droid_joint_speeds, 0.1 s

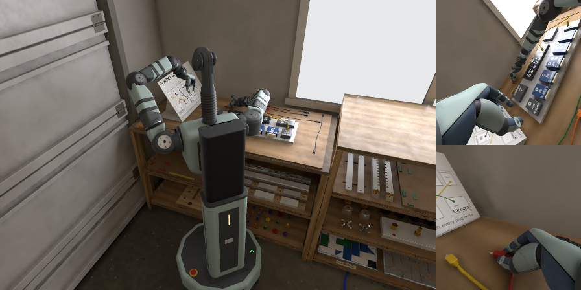R joints 97 42 33 56 -14 -6 7, 715 -362 22, 44 64 -63, 83 -56 0, 0, tips 14 32 105, 13 50 105, 5 37 53, -8 36 48. L joints 142 15 67 88 42 -35 -52, 484 -39 308, -1 0 -100, -54 84 0, 13, tips 13 -21 104, 13 -57 105, 5 -37 62, -9 -34 55. Torso joints 643. Base. Camera -982 333 996, 77 -27 -58, -35 -93 -3

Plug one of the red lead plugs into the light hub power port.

[-0.01, 0.00, 0.00, -0.01, 0.00, 0.00, 0.00, 1.00, 0.000, 0.000, 0.000, 0.000, 0.000, 0.000, 0.000, 0.000, 0.000, 0.000, 0.000, 0.000, 0.00, 0.00, 0.00, -0.01, 0.00, 0.00, 0.00, 0.83, 0.000, 0.000, 0.000, 0.000, 0.000, 0.000, 0.000, 0.000, 0.000, 0.000, 0.000, 0.000, 0.000, 0.000, 0.000, 0.00]
